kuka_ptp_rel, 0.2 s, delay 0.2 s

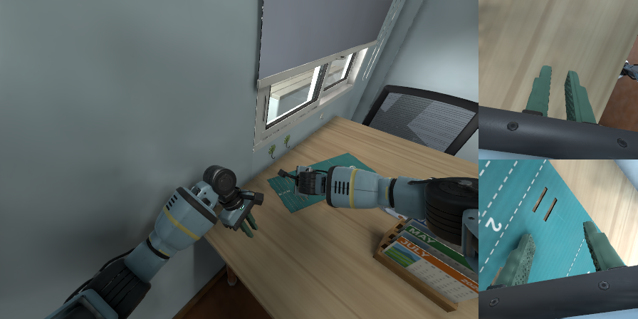R joints 96 33 -109 73 28 -46 3, 688 -285 39, 70 -17 -70, 68 -16 72, 57. L joints 61 0 -42 82 55 -100 -75, 446 -57 86, -24 -42 -87, -80 59 -7, 18. Torso joints 446. Head -3 41. Camera 174 -4 618, 75 -4 -66, -5 -100 0

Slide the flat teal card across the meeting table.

R: PTP_REL {A1 -0.74, A2 0.38, A3 0.44, A4 5.41, A5 -2.39, A6 -4.74, A7 2.82}
R: GRIP(60.3)
L: PTP_REL {A1 0.02, A2 0.00, A3 0.01, A4 -0.08, A5 0.02, A6 0.02, A7 -0.05}
